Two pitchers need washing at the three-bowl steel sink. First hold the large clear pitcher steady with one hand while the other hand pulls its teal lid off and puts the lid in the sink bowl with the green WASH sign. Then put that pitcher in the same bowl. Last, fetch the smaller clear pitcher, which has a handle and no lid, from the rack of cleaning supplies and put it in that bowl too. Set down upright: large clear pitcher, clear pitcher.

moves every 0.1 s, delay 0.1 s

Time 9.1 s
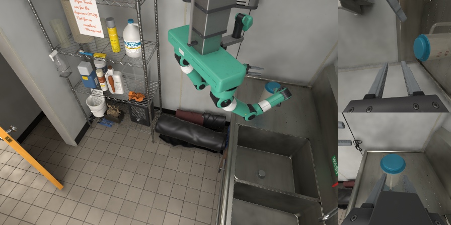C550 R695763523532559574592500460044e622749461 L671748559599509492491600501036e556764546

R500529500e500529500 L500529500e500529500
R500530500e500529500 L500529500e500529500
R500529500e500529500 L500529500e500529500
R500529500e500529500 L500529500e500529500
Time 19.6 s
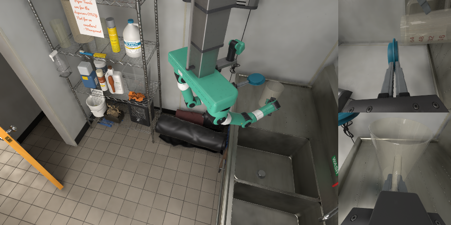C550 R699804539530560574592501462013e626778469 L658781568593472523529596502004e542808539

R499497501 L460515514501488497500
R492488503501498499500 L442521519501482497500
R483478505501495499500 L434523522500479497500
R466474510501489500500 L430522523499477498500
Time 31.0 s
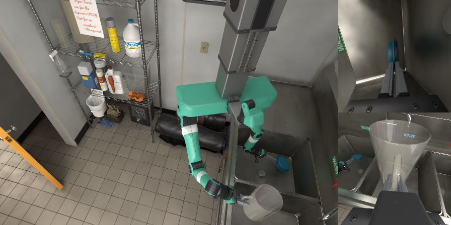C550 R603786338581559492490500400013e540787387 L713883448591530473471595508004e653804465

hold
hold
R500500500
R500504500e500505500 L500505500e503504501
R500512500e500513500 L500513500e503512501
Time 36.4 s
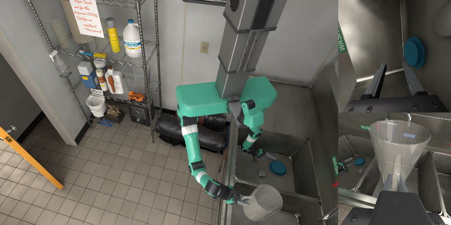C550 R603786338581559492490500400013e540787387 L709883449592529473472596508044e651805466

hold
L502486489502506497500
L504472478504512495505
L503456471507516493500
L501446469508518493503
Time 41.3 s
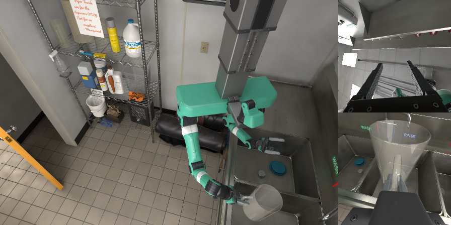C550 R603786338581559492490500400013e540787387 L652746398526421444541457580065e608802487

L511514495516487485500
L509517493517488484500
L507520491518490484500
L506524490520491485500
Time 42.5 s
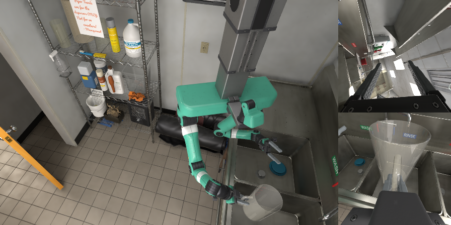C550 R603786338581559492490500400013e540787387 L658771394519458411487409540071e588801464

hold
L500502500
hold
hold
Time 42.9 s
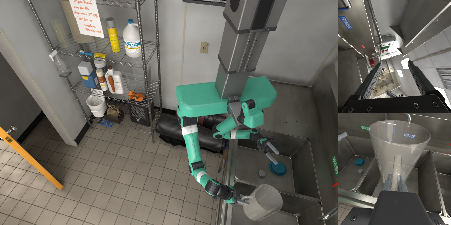C550 R603786338581559492490500400013e540787387 L657775395520464409483407532071e586800460

hold
B500500503
B500500508
B500500515
B501500522
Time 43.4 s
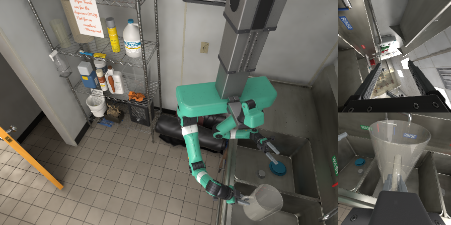C550 R604786338581559493491500400013e541787387 L658775396520465409482407532071e586800461

B501500529
B501500535
B501499540
B502499546
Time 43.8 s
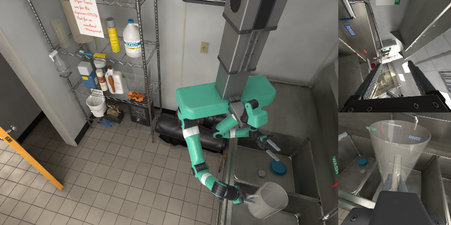C550 R612786340581559499499500400013e546787384 L661775402527465411480407531071e585800461

B502499552
B502500558
B502500562
B502500567
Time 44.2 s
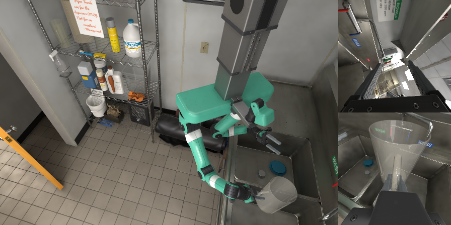C550 R625786345580559509511500401013e555787379 L666775412538465414477407528071e583800461

B502499572
B502499576
B502499579
B502500582
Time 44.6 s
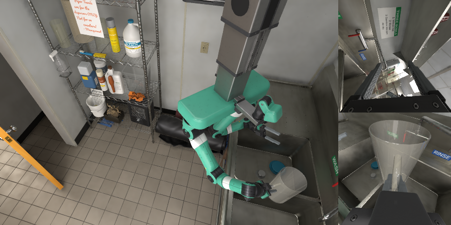C550 R643786356577559524530500404013e568787376 L671775429553465423472407523071e580800462

B503500585
B503500588
B503499590
B503499592
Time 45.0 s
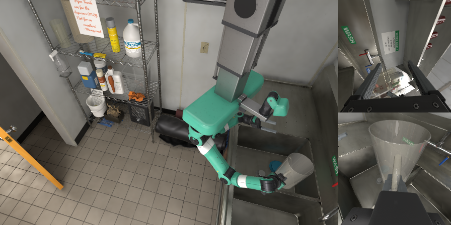C550 R665786375568559543553500415013e586787375 L673775453571465439467407515071e577800461

B503499592
B503500593
R500499500500500499500 B502500593
B502499593
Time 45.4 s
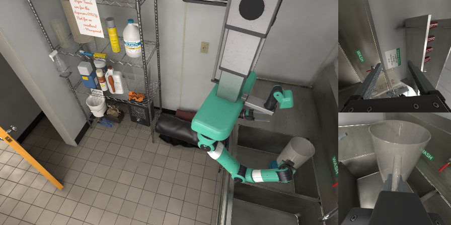C550 R681786399555559559573500432013e604787379 L668775477584465460464407506071e573800460

B503499591
B503499590
B503500588
B502500587
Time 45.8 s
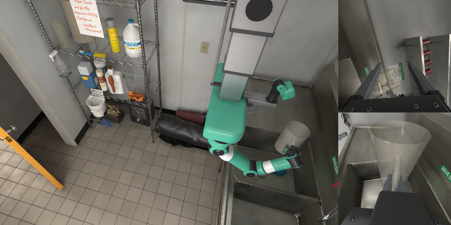C550 R690786426538559571588500453013e620787387 L658775498592465482464407497071e570800458

B503499584
B503499580
B502499576
B502500573
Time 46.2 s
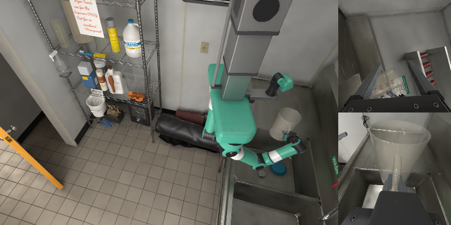C550 R691786453520559578597500475013e633787399 L644775515593465504465407488071e568800455

B502500569
B502499564
B502499559
B502499554
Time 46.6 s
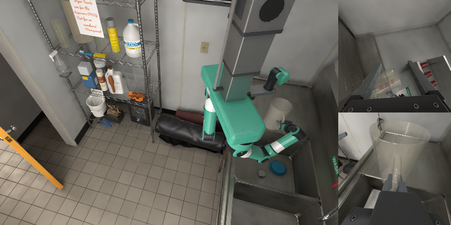C550 R688786475505559581600500494013e642787410 L629775527591465522468407482071e566800453

B501500548
B501500542
B501500536
B501500530
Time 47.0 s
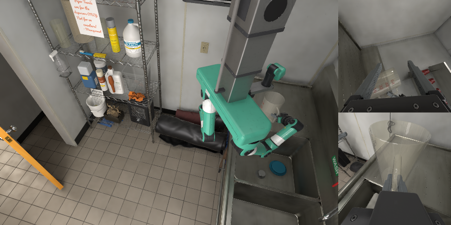C550 R683786489494559581600500508013e646787419 L618775533587465535471407477071e566800451

B501500524
B501500518
B500500511
hold
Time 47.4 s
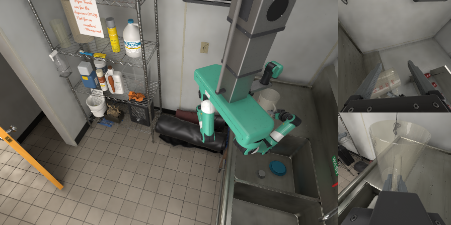C550 R680786497488559580599500515013e648787424 L612775535584465541473407475071e566800450

hold
hold
hold
hold
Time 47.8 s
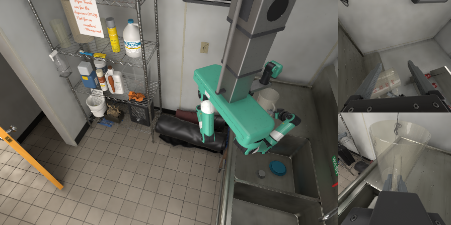C550 R680786497488559580599500516013e648787424 L611775535584465542473407475071e565800450

R500501496
R501507479503502500500
R503514458504503500500
R503519440506505500500
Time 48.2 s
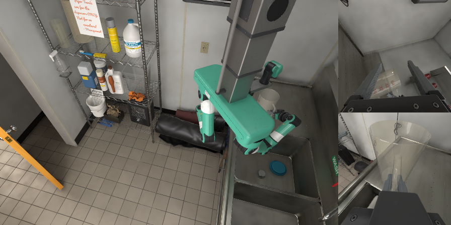C550 R680787495488558581599499515013e648788423 L611775536584465542473407475071e565800450

R503522432507505500500
R501523430507506499500
R500524430507506499500
R498527431506507500500
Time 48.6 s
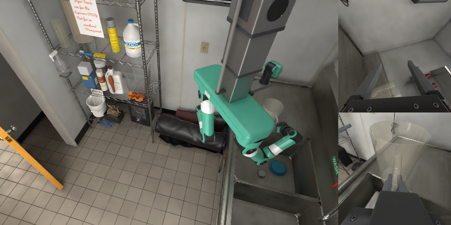C550 R681794474493552585600498509013e642797410 L611775535584465542473407475071e565800450

R497530432506507500500
R496537437505507500500
R495545443503507500500
R496556454500507501500
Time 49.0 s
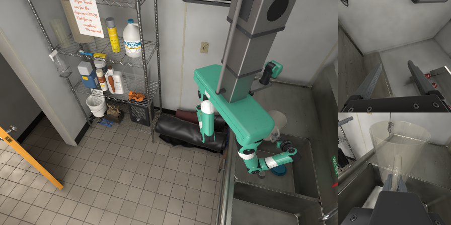C550 R680803454500547588600498501013e631804398 L611775535584465542473407475071e565800450

R497565466497507503500
R498572481494506503500
R498575494493505503500
R498576505493504503500
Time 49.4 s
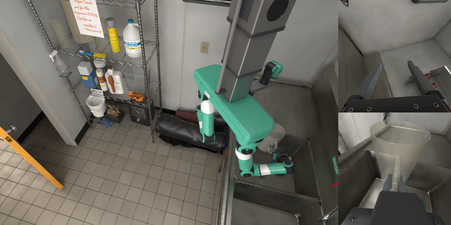C550 R680823443505550587600500494013e621808395 L611775535584465542473407475071e565800450

R498576513493504502500
R499575518494504501500
R500574521496505500500
R500573521497506500500
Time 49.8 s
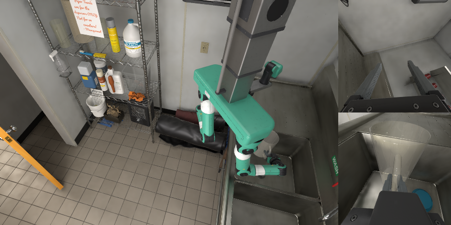C550 R679843446507555583600501490013e616809396 L611775535584465542473407475071e565800450

R501572519498507500500
R501569513498507500500
R501564508498506500500
R501555503
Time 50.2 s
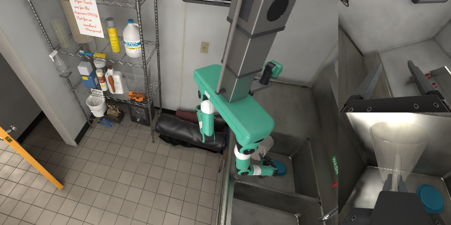C550 R680866453513557581599501484013e616809398 L611775535584465542473407475071e565800450

R501546501
R501535500
R501525499
R500515499
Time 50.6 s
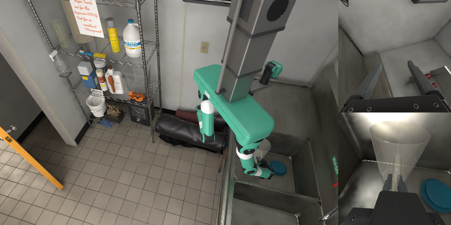C550 R680883454515558580598501480013e625806399 L611775535584465542473407475071e565800450

R499508499499500500500
hold
R500502500
hold
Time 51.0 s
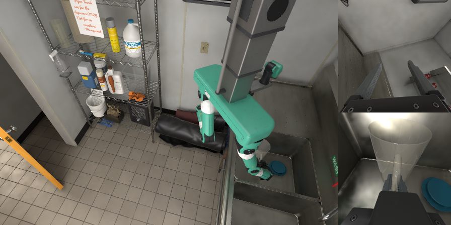C550 R680885453516558580598500480013e630804399 L611775535584465542473407475071e565800450

hold
hold
R500502501499500500531
hold
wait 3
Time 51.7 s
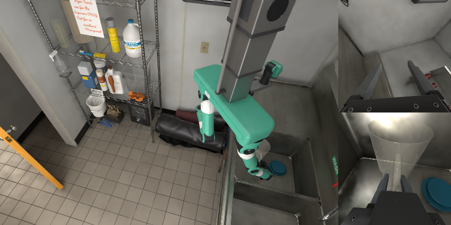C550 R680886453516559579598500480039e630804400 L611775535584465542473407475071e565800450

hold
R500495499
R499485496
R498474493
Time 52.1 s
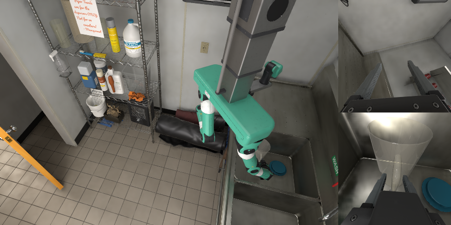C550 R680886453516559579598500481044e630804400 L611775535584465542473407475071e565800450

R497465490
R497459489
R497456489
R498452490502500499500
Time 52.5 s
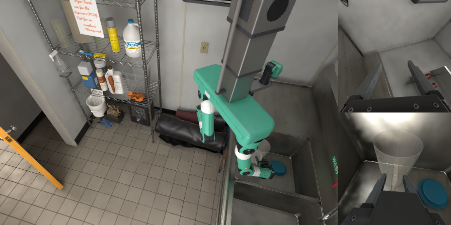C550 R679875450516559579598500480044e619808398 L611775535584465542473407475071e565800450

R498448492504499498500
R503445501508500494505
R511444513513501490500
R518446526517503486504
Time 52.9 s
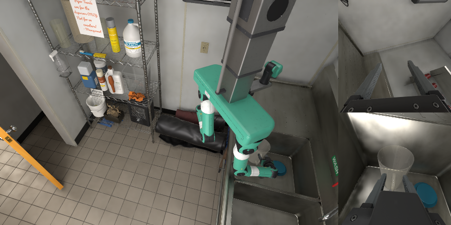C550 R679859448518555581598497480044e611810397 L611775535584465542473407475071e565800450

R524450536519505484500
R527454542520506484500
R527457544520507484500
R527458545520508485500
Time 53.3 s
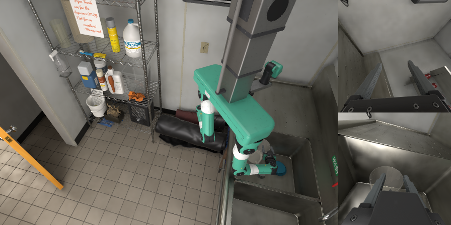C550 R686844459529536589596486474048e609810398 L611775535584465542473407475071e565800450

R525459544520509485505
R524459543520510486504
R523459542520512487500
R521461541520513488500
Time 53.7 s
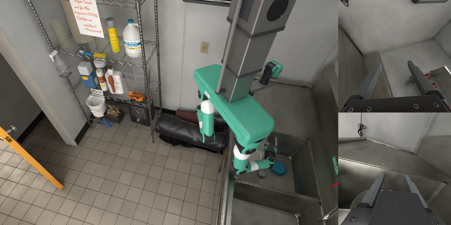C550 R694831473541511591590478462053e612809400 L611775535584465542473407475071e565800450

R519464538519513490500
R516467535516513492500
R514470532514513493500
R510472530512513495503
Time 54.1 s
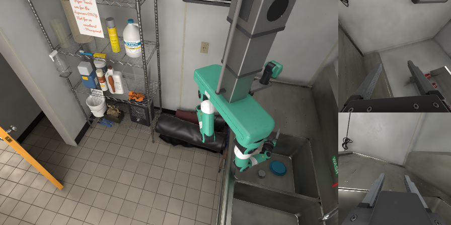C550 R700820485552488584582478446052e616808405 L611775535584465542473407475071e565800450

R507474528510512496500
R505474526509511497505
R503474524508511497500
R501472523508511497500
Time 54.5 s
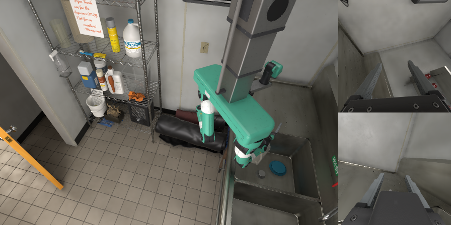C550 R702811493562477575573481434057e618807410 L611775535584465542473407475071e565800450

R499472522508511498500
R498470520508510499500
R497469519507510499500
R495466518507511500503
